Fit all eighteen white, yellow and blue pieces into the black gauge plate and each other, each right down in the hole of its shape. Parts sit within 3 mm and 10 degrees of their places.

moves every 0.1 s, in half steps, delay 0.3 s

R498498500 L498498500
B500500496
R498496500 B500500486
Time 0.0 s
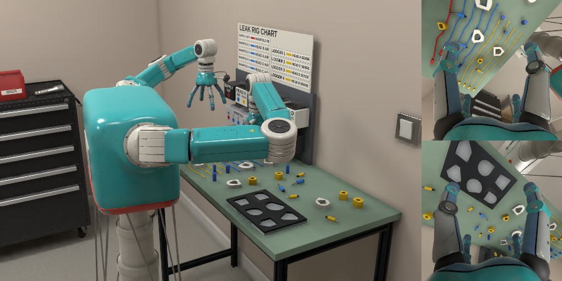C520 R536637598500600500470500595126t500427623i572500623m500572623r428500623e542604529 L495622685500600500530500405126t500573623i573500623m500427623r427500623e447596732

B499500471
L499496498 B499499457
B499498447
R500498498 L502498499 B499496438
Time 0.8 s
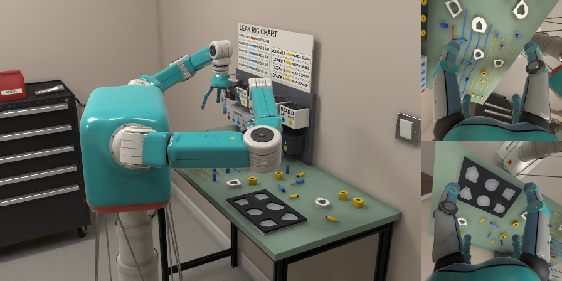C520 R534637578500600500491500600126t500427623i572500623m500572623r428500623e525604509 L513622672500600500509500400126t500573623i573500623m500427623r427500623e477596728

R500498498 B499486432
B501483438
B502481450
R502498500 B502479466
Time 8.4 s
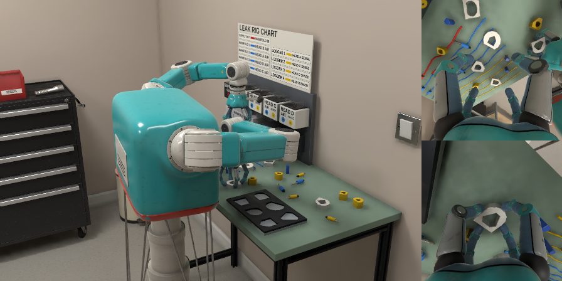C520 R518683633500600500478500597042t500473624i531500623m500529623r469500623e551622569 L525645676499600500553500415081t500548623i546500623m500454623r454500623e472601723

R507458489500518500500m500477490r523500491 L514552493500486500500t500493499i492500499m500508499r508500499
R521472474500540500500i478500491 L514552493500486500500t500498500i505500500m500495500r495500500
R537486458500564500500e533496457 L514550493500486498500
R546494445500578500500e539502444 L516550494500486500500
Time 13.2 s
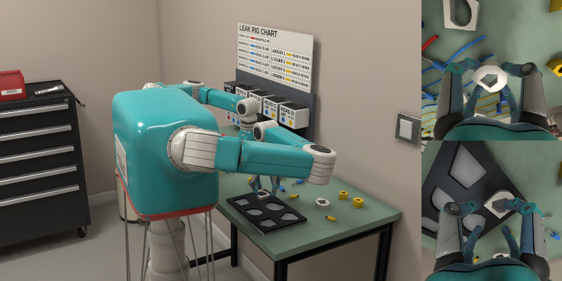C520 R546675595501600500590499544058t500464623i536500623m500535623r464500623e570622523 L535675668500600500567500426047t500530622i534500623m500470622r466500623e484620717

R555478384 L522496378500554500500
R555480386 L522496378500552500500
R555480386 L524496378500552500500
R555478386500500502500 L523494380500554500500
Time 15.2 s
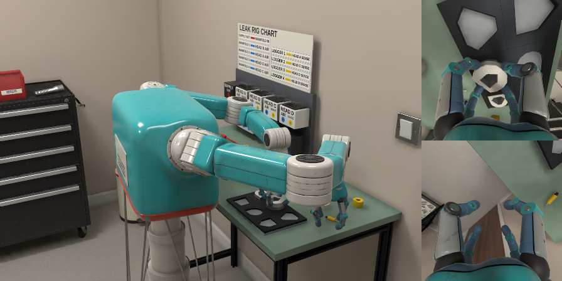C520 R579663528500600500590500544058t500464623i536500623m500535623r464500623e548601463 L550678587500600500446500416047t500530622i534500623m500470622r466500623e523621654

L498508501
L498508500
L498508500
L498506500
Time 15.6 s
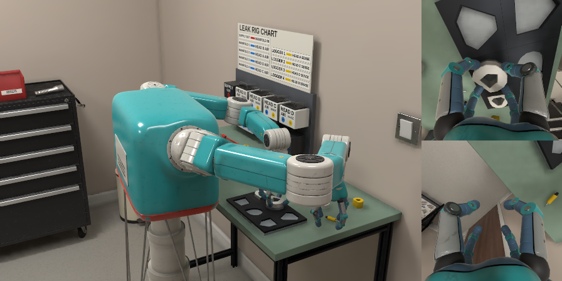C520 R579663528500600500590500544058t500464623i536500623m500535623r464500623e548601463 L550679587500600500446500416047t500530622i534500623m500470622r466500623e523621654

L498502500
hold
hold
Lt500491497i482501494m500514496r518501494
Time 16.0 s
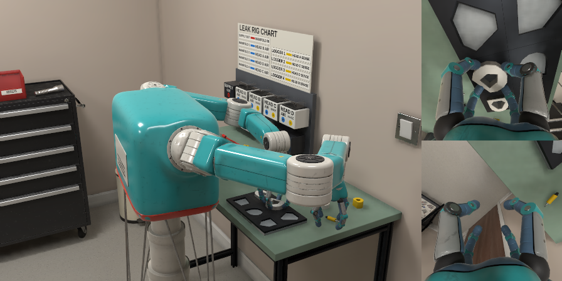C520 R579663528500600500590500544058t500464623i536500623m500535623r464500623e548601463 L550681587500600500446500416047t500530622i534500623m500470622r466500623e522622654

L500494502t500497499i494500499m500505499r506500499
Lt500501500i501500500m500499500r499500500
L498494500t500502500i502500500m500498500r498500500
L498494500t500503500i503500500m500497500r497500500
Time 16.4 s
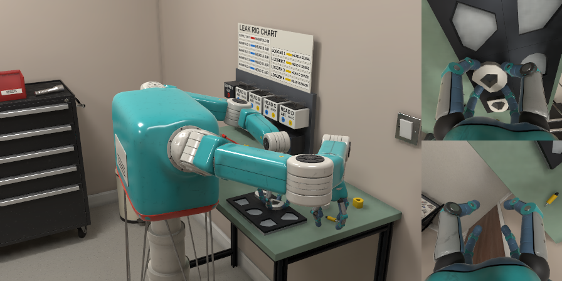C520 R579663528500600500590500544058t500464623i536500623m500535623r464500623e548601463 L550681587500600500446500416048t500531622i535500623m500470622r466500623e522622654

L498490500t500504500i504500500m500496500r496500500
L498480500t500508500i506500500m500492500r494500500
L497470503502498500500i503500500r496500500
L492472517502488500500r498500500
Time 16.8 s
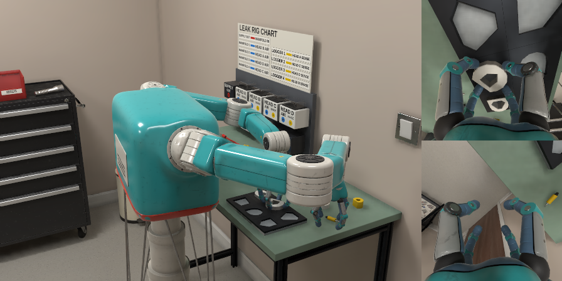C520 R579663528500600500590500544058t500464623i536500623m500535623r464500623e548601463 L550680587500600500446500416053t500534623i538500623m500467623r463500623e523622654

L488478534500476500500
L480488565498460500500t500501501m500498501
L471496592500448500500
L465498609500442500500e465516607
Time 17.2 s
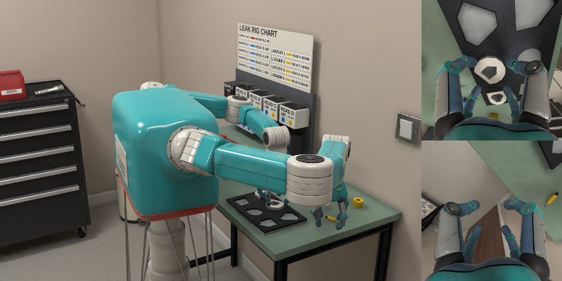C520 R579663528500600500590500544058t500464623i536500623m500535623r464500623e548601463 L549676589500600501451500413067t500541623i541500623m500460623r459500623e523620658

L463496617500438500500e454516610
L465496617500438500500
L468498614501440502500
L472498596501446502500
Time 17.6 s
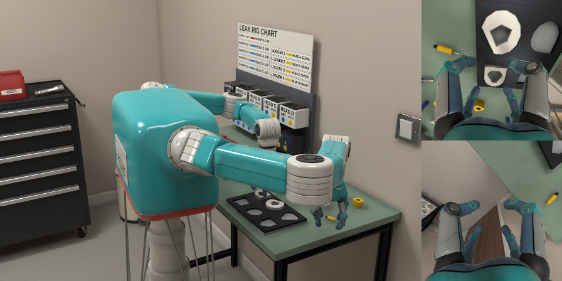C520 R579663528500600500590500544058t500464623i536500623m500535623r464500623e548601463 L543675610500600500488500401070t500541623i541500623m500458623r459500623e516622681

L476498572500456500500
L486502542500472500500
L494508517502488500500
L497508503
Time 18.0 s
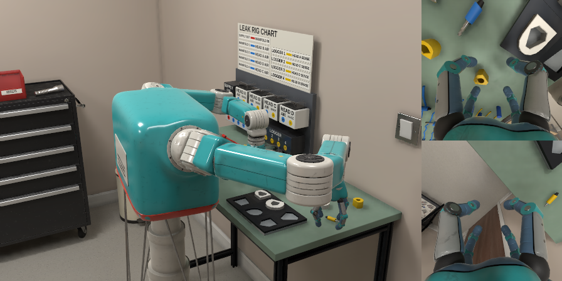C520 R579663528500600500590500544058t500464623i536500623m500535623r464500623e548601463 L537675633500600500530500405070t500541623i541500623m500458623r459500623e504623699

L498504500500500500500
hold
hold
hold
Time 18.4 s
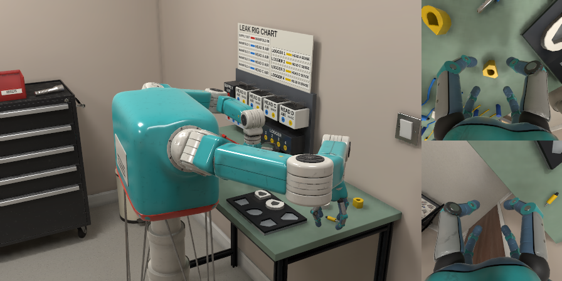C520 R579663528500600500590500544058t500464623i536500623m500535623r464500623e548601463 L535677637500600500539500408070t500541623i541500623m500458623r459500623e502624701

L500502500t500496500i496500500m500504500r504500500
L502508500500502500500t500488500i488500500m500512500r512500500
L500512500t500487500i488500500m500512500r512500500
L500512500t500497499i496500499m500504499r504500499
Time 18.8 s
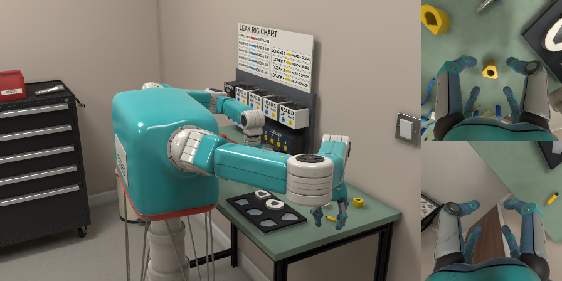C520 R579663528500600500590500544058t500464623i536500623m500535623r464500623e548601463 L535677637500600500539500408069t500541623i541500623m500458623r459500623e502624701

L500508502t500492497i488500497m500513496r512500497
Lt500497499i497500499m500503499r503500499
L498498500t500490498i489500497m500512497r511500497
Lt500488497i485500495m500515495r515500495
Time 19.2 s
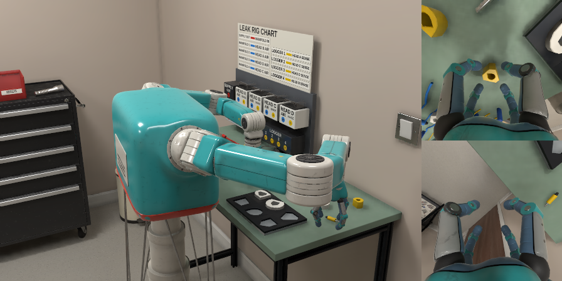C520 R579663528500600500590500544058t500464623i536500623m500535623r464500623e548601463 L536681637500600500538500408050t500531623i531500623m500468623r468500623e502626701

Lt500500501i499500501m500501501r501500501
Lt500506502i507500503m500493503r494500503
Lt500509503i510500504m500489504r490500504
Lt500498501i501500502m500500502r499500502
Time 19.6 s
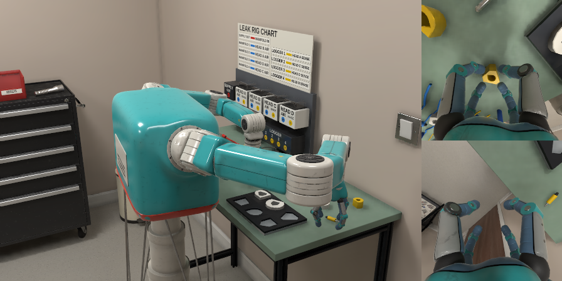C520 R579663528500600500590500544058t500464623i536500623m500535623r464500623e548601463 L536681637500600500538500408025t500520620i520500620m500481619r480500620e502626701

R499496504500502500500 L498498500t500489501i489500501m500511501r511500501
R501498511500508500500 Lt500488500m500512500
R505502528500518500500 L498498500t500489500i487500500m500512500r513500500
R507506545500526500500 Lt500495497i492500496m500508496r508500496
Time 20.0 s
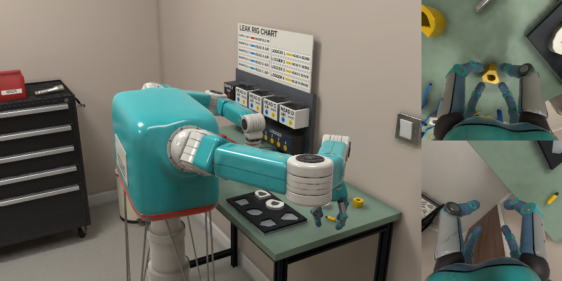C520 R579663528500600500590500544058t500464623i536500623m500535623r464500623e548601463 L536681637500600500538500408038t500525623i527500624m500474623r473500624e502626701

R508510558498530500500 L498496501t500490494i483500490m500516491r516500491
R510512566498532500500e542520554 L498492501t500485490i475500484m500523485r524500484
R509512570500534500500 L500474500r523500486
R508510568500534498500 L500456498500502500500m500520488r521500488
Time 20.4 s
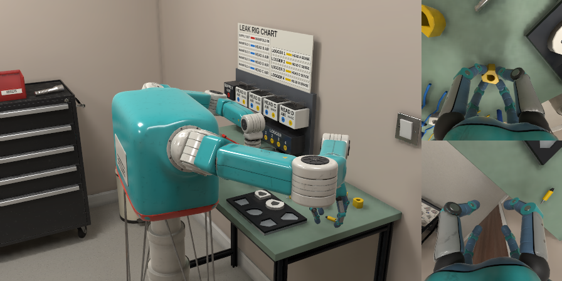C520 R581665535500600500595500530058t500464623i536500623m500535623r464500623e555605470 L536681637500600500538500408022t500518624i520500625m500482624r481500625e502626701

R508510568500532498500 L500452492500512500500i476500487
R510510568500532500500 L500458482500528500500
R510510568500534500500 L505474464500554500500t500487493
R512510569500534498500 L509488447500576500500
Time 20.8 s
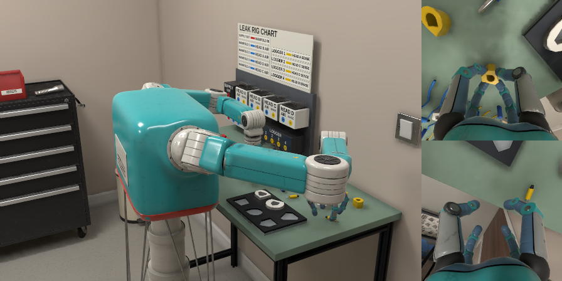C520 R583668550500600500600500505058t500464623i536500623m500535623r464500623e563610483 L536675637500600500537500407019t500516622i520500624m500483623r482500623e503622701

R510510568502534499500 L510494434500586500500
R508510570502534500500 L511494431500590500500
R508512570500532500500 L511494431500592500500
R510514568500532498500 L510496433500590500500
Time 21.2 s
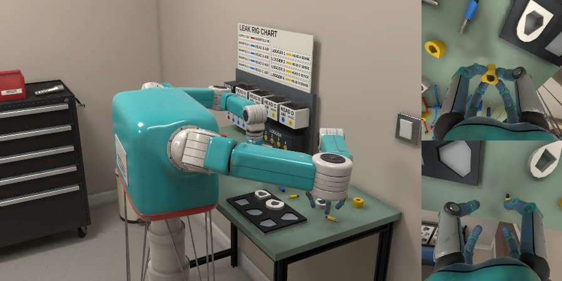C520 R586671565500600499598500480058t500464623i536500623m500535623r464500623e568615497 L537671628500600500493500400019t500516622i520500624m500483623r482500623e510619693

R510512566500534498500 L509496438500586500500
R511512563500532498500 L507496446498580500500i476500486m501520489
R509510554500528500500 L503498462499556498500m501520489
R508510543500524500500 L501504480500532498500m502520489
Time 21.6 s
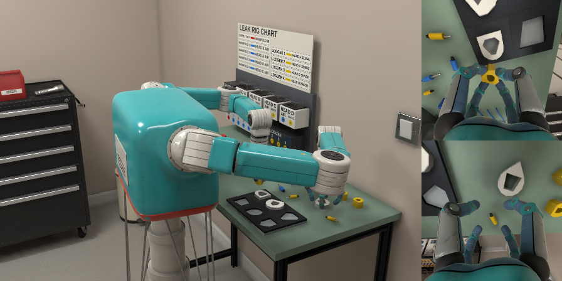C520 R589674580500600500590500456058t500464623i536500623m500535623r464500623e570618512 L540671613500600501432500427019t500516622i520500624m500483623r482500623e517617680

R504510526500516498500 L499508494500514500500m502520489
R500510510 L499508498m502520489
R500508502 L499506498m502520489
R500504500502500500500 Lm502520489
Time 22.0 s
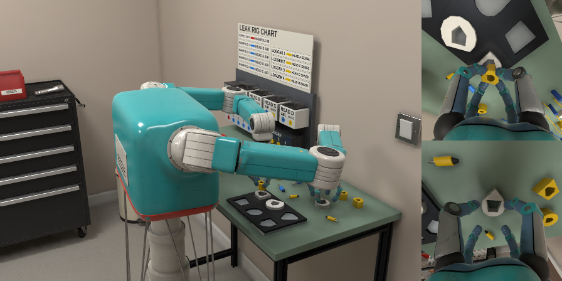C520 R591677591499600499579500439058t500464623i536500623m500535623r464500623e570620523 L541672606500600500410500456019t500516622i520500623m500484623r482500623e519617675

R498500500 Lm502520489
L500498500m502520489
Li475501486m502520489r520501489
Li475501486m503520489r520501489
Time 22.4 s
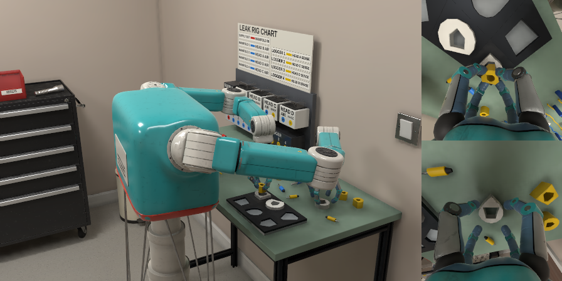C520 R591679592500600500578500438058t500464623i536500623m500535623r464500623e570622523 L541673606500600500410500457019t500516622i520500623m500484623r482500623e519617675

R498498500 L498498500i475501486m503519489r520501489
R498504500 L498502500i475501486m503519489r520501489
R496510499e500500500 L498508500499500498500i475501486m503519489r520501489
R494514499 L498510500i475501486m503519489r520501489
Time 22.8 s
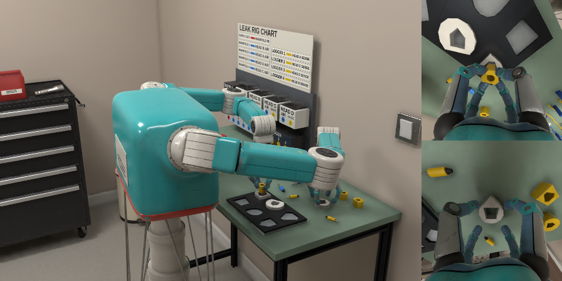C520 R591679592500600500578500438058t500464623i536500623m500535623r464500623e570622523 L541673606500600500410500456019t500516622i520500623m500483623r482500623e519617675

R496512499 L498510500t501487493i475501486m503519489r520501489
R496508499 L498510500t501487493i475501486m503519489r520501489
R498504500 L498510500t501487493i475501486m503519489r520501489
Lt501487493i475501486m503520489r520501489
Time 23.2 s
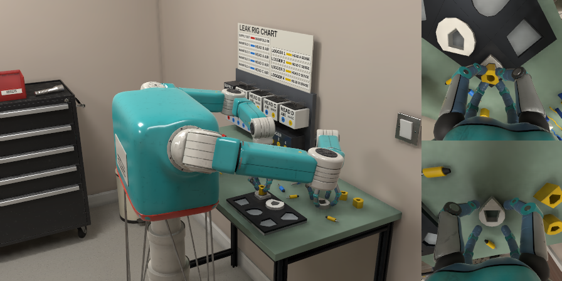C520 R591683592500600500578500438058t500464623i536500623m500535623r464500623e570622523 L541676606501600499410500456019t500516622i520500623m500483623r482500623e519619675

Lt501487493i475501486m504519489r520501489
Lt501487493i475501486m504519489r520501489
Lt501487493i475501486m504519489r520501489
Lt501487493i475501485m504519489r520501489
